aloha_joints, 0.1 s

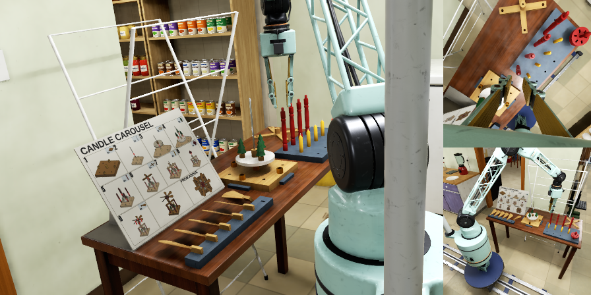R joints 64 35 92 0 55 9, 383 -722 220, -1 2 -100, -96 -29 0, 34. Torso joints 25. Base. Camera -13 801 579, 37 -87 -31, -93 -36 -11
[1.117, 0.605, 1.602, 0.003, 0.960, 0.160, 0.19, 0.025, 0.000, 0.000, 0.000]

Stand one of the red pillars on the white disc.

[1.120, 0.640, 1.600, -0.003, 0.901, 0.161, 0.19, 0.025, 0.000, 0.000, 0.000]
